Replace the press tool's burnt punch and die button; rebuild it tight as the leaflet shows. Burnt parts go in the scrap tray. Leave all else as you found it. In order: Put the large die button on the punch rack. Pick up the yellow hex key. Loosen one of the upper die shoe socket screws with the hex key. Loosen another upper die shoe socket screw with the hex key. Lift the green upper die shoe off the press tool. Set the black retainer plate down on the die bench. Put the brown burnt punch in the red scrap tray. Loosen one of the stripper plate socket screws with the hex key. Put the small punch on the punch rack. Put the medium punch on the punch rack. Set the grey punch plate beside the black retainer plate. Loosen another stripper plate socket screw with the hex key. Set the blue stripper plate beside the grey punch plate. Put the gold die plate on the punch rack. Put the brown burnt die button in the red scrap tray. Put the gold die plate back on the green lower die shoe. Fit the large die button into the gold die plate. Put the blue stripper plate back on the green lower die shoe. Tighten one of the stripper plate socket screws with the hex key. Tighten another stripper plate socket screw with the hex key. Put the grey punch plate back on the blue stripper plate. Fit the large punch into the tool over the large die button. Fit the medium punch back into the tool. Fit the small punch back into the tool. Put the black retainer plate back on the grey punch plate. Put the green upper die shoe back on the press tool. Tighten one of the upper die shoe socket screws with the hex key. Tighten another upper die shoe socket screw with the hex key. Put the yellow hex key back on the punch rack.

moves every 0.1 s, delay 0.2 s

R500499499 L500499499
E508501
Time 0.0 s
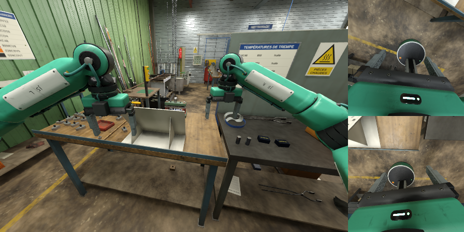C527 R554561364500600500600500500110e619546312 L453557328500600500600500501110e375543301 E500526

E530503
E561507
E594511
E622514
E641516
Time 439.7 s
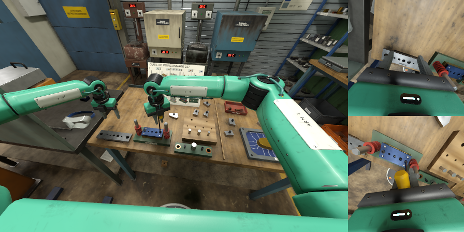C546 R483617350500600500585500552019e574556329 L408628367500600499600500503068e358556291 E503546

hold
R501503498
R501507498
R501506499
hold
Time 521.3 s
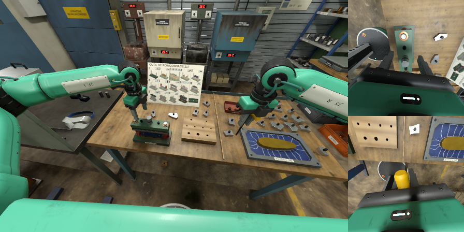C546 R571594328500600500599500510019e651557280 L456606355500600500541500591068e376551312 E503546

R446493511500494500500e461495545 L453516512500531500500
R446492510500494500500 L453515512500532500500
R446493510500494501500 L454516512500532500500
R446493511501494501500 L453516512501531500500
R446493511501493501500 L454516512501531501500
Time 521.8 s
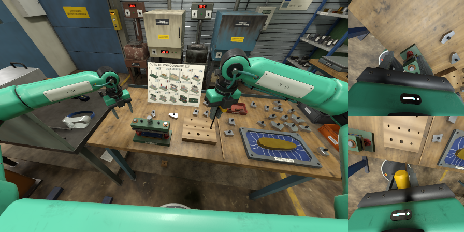C546 R542590335500600500598500522019e631554304 L431615361500600500584500554068e364556299 E503546

R446492511500493500500e452491528 L456517511501530501500
R447493511500494500500e453477522 L467520508500523500500
R447493511501494501500e450478519 L480521505500514500500
R447492511501494501500e449487517 L492513502501507501500
R448493511500493501500e447494515
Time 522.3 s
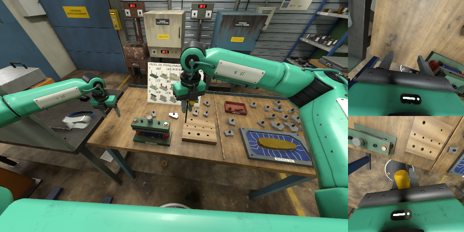C546 R513587341500600500594500533019e605548320 L409625367501600500600499507068e357560291 E503546

R448493511500493501500
R448493510501494501500
R447493511501494501500
R447496511501494500500
R449503511501494500500
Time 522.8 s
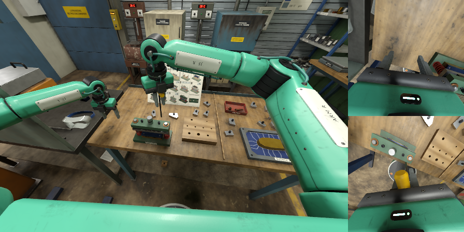C546 R484584348500600500590500544019e577543327 L408628367500600500600500503068e357561290 E503546

R453512510501494501500
R467522507
R483527504500498501500
R495521502
R500511500
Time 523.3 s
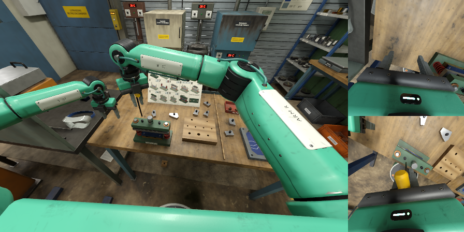C546 R461590353500600500585500552019e551544327 L408628367500600500600500503068e358561290 E503546

hold
hold
hold
hold
R502499499
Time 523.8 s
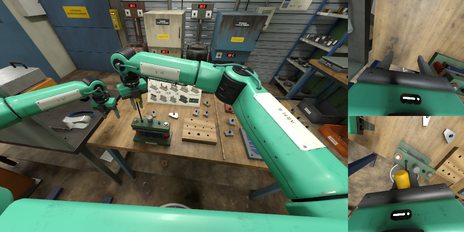C546 R460595353500600500585500553019e549548327 L408627367500600500600500503068e358561290 E503546

hold
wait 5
R502499498 L503498498
hold
hold
R502498499
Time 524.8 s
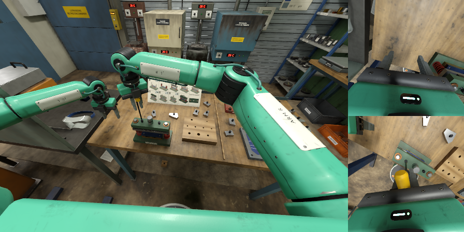C546 R460595353500600500585500553019e550548327 L408627367500600500600500503068e358561290 E503546

hold
R501499498
R500502498501500500500
R500505499
R500507499
R501507499
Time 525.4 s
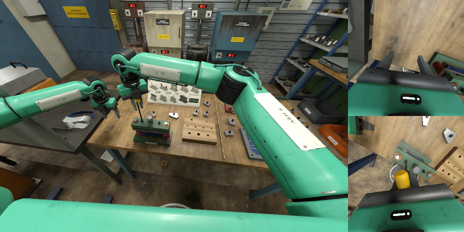C546 R460596353500600500585500553019e550548327 L409627367500600500600500503068e358561291 E503546

R501504499
R501503499
hold
hold
R501501499 L501499500
R501500499500503500500
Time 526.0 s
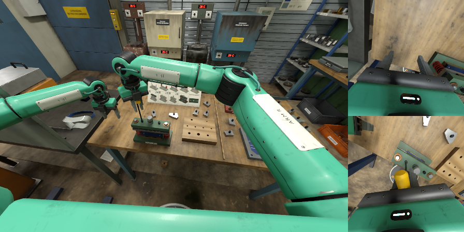C546 R460597354500600501585500553019e550549328 L409627367500600500600500503068e358561291 E503546

R501500499500518500500
R501500499500533500500
R500500499500541500500
R500499499500542500500
R500499499501543500500
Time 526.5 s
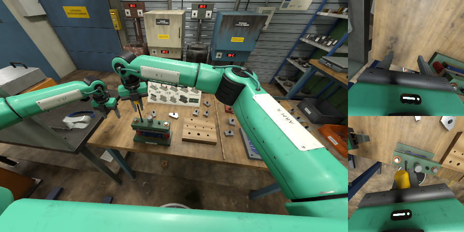C546 R460598353500600500597500523019e550549327 L409627367500600500600500503068e358561291 E503546

R501499499501542500500
R501499500500542500500
R501500500500541500500
R501501500501533500500
R501502499501523500500
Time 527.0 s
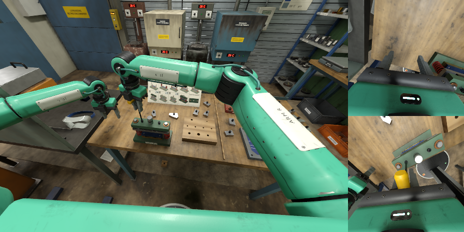C546 R460598354500600500585500447019e549548327 L409627367500600500600500503068e358561291 E503546

R501501499501512501500
hold
R501500499500500500500
hold
hold
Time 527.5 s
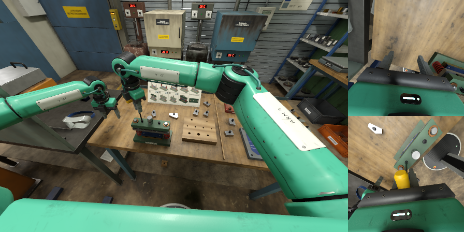C546 R460598354500600501566501425019e549548327 L409627367500600500600500503068e358561291 E503546

R501501499500522500500
R502501499500545500500
R502501499500554500500
R502501499500554500500
R501501499500555500500
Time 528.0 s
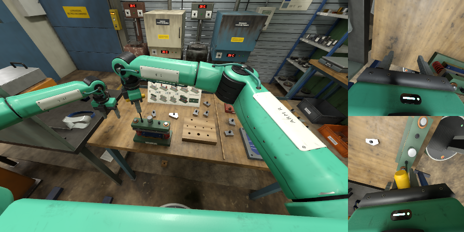C546 R460598354500600501530501405019e549547327 L409627367500600500600500503068e358561291 E503546

R501501499500555500500
R501501499500555500500
R501501499500555500500
R501501499500555500500
R501501499500555500500
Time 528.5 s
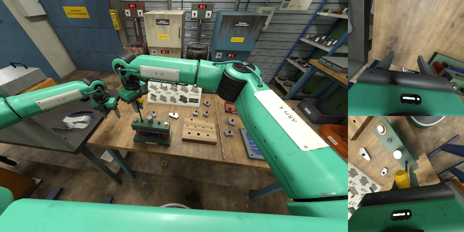C546 R460598354500600501435501424019e549545327 L409627367500600500600500503068e358561291 E503546

R501501499500555500500
R500501499500555500500
R500501499501556500500
R501501499501552500500
R501501500501533500500
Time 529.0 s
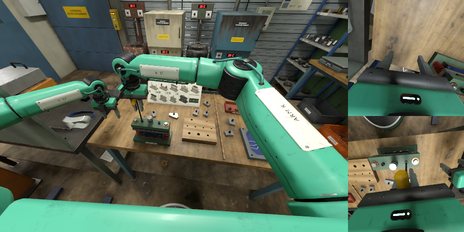C546 R460598354500600500401500515019e549543327 L409627367500600500600500503068e358561291 E503546

R501501500
hold
hold
R502495500501494500500
R502490499501486500500
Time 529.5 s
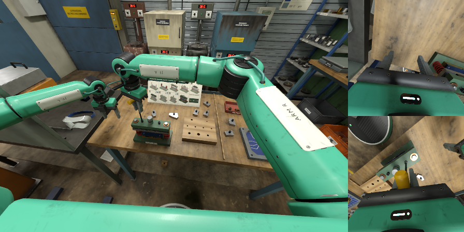C546 R460598354500600500415500552019e549541327 L409627367500600500600500503068e358561291 E503546

R501490499501471500500
R501495498501456500500
R501499498500449500500
R501499498500449501500
R501499498500449501500
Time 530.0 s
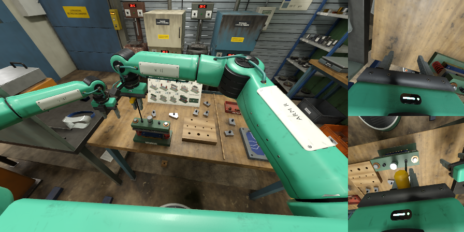C546 R460596354500600501400500505019e549541326 L409627367500600500600500503068e358561291 E503546

R502499498501449500500
R501499498501449500500
R501499498500449500500
R501499498500449500500
R501499499500448500500
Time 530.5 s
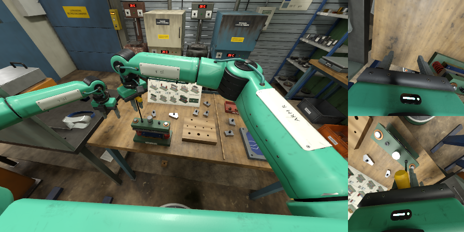C546 R460596353500600501438501422019e550544327 L409627367500600500600500503068e358561291 E503546

R501499499500448500500
R501499499500449501500
R501499499500449501500
R502499499501449500500
R501499498501448500500
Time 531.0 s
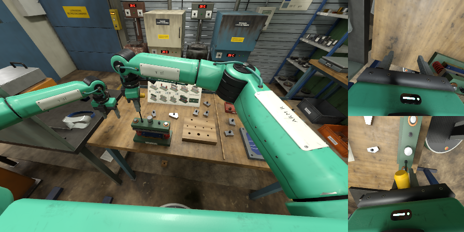C546 R460596353500600500527501404019e550546327 L409627367500600500600500503068e358561291 E503546

R501499498500448500500
R501499499500448500500
R501499499500449500500
R501499499500449500500
R501499498501449500500
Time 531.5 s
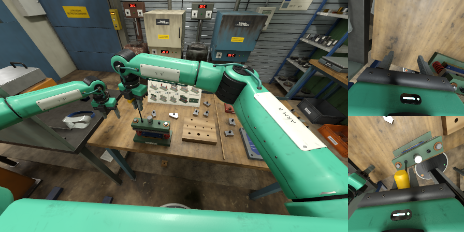C546 R460596353500600501594500467019e550547327 L409627367500600500600500503068e358561291 E503546

R501499498501449500500
R502499499500452500500
R501499499500470500500
R501499499500489500500
hold
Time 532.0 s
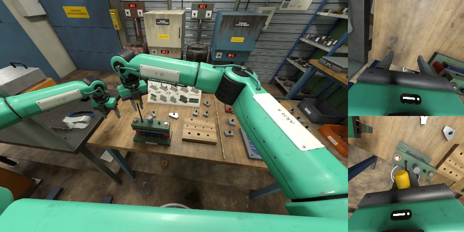C546 R460596353500600501585499553019e549549327 L409627367500600500600500503068e358561291 E503546

hold
hold
R501499498500499501500
hold
hold
hold
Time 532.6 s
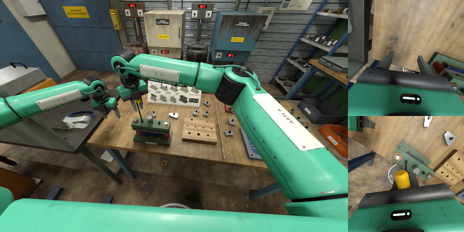C546 R460596353500600501582500557019e550549327 L409627367500600500600500503068e358561291 E503546

R501503499
R500507499
R500506498
hold
R501501499500500500500
hold
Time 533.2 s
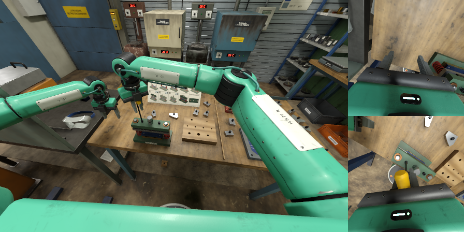C546 R460598353500600500582500557019e549550328 L409627367500600500600500503068e358561291 E503546

R501501499500504500500
R501501499500522500500
R501501499500541500500
R501501499500551500500
R501501500500553500500
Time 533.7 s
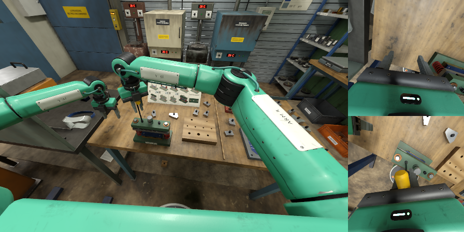C546 R460598353500600500589500546019e549550328 L409627367500600500600500503068e358561291 E503546

R501501500500553500500
R501501500500553500500
R502501500500554500500
R502501499500554500500
R502501499500554499500
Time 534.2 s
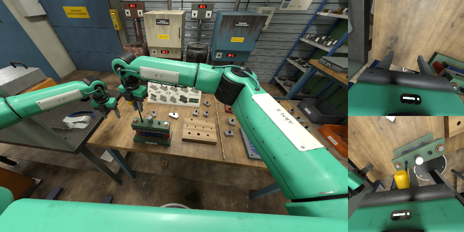C546 R460598354500600500589500455019e549549327 L409627367500600500600500503068e358561291 E503546

R501501499500553499500
R501501499500553500500
R501501499500554500500
R501501499500554500500
R501501499500553500500
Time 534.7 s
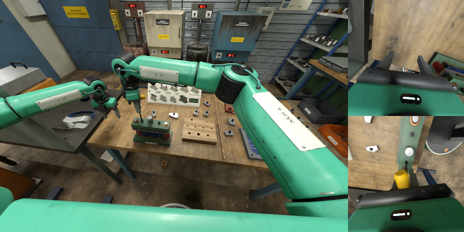C546 R460598354500600500512500401019e549547327 L409627367500600500600500503068e358561291 E503546

R501501499500553500500
R501501499500554500500
R500501499500554500500e497502500
R500501499501553500500
R501501499501553500500
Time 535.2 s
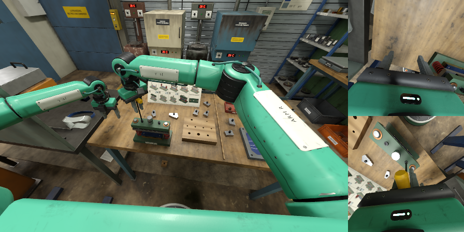C546 R460598354500600500424500435019e549545327 L409627367500600500600500503068e358561291 E503546

R501501499501554500500
R501501499500554500500
R501501499500550500500
R501501499501531500500
R501501499501512500500
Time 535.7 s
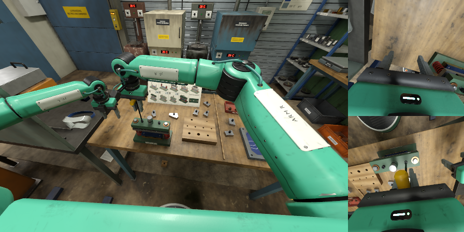C546 R460599354501600500404500526019e549544327 L409627367500600500600500503068e358561291 E503546

hold
hold
R502495499500494500500
R502490499500486500500
R502491499500471500500
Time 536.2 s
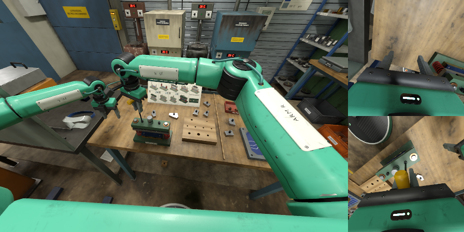C546 R460599354500600501415500552019e549543327 L409627367500600500600500503068e358561291 E503546

R501495498500457500500
R501498498500450501500
R501499498500449501500
R501500498500449500500
R501499498501449500500
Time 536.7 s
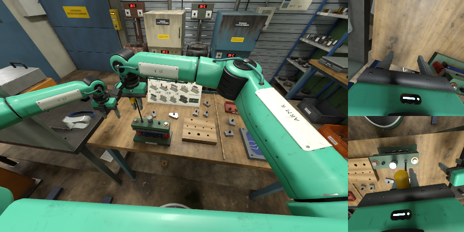C546 R460596354500600500400500495019e549543327 L409627367500600500600500503068e358561291 E503546

R501499498501449501500
R502499498500449501500
R502499498500449500500
R501499499500449500500
R500499499500448500500
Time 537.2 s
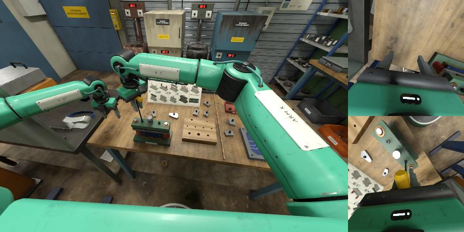C546 R460596353500600501446501416019e550545327 L409627367500600500600500503068e358561291 E503546

R501499499500448500500
R501499498500449501500
R502499498500449501500
R502499499501449500500
R501499499501449500500
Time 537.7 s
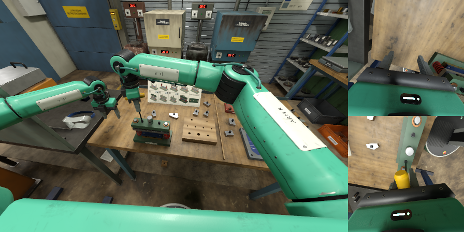C546 R460596353500600500537500407019e549547327 L409627367500600500600500503068e358561291 E503546

R500499499500448500500
R501499499500448500500
R501499499500449500500
R501499498500449500500
R501499498500449500500
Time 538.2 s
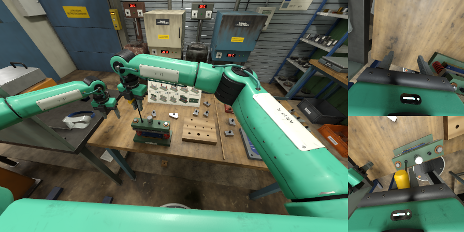C546 R460596353500600501597500476019e549548327 L409627367500600500600500503068e358561291 E503546

R502499499500452500500
R502499499500470500500
R501499499500489500500
hold
hold
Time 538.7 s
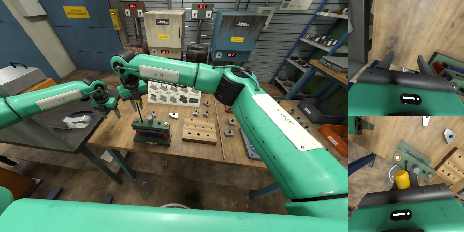C546 R460597353501600500583499555019e549549327 L409627367500600500600500503068e358561291 E503546

R502503498500500501500
R502507498
R502506499
hold
hold
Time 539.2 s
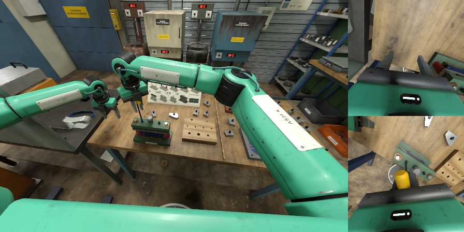C546 R460598353500600500582500557019e550550328 L409627367500600500600500503068e358561291 E503546

R501500499500522499500
R501501499500545499500
R501501499500555500500
R501501499500556500500
R501501500500557500500
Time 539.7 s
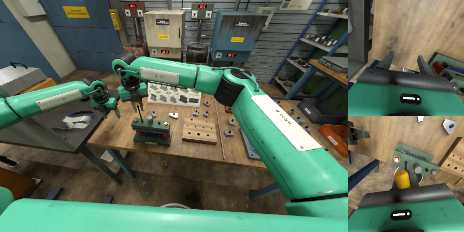C546 R460599353501600500596499528019e549550328 L409627367500600500600500503068e358561291 E503546

R501501500500556500500
R501501500500556500500
R501501500500556500500
R501501500501557499500
R501501499501556499500
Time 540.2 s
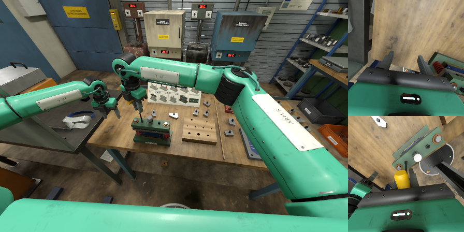C546 R460599354500600500574500433019e549549328 L409627367500600500600500503068e358561291 E503546

R501501499500556500500
R501501499500556500500
R501501499500556500500e498503500
R501501499500556500500
R501501499500556500500
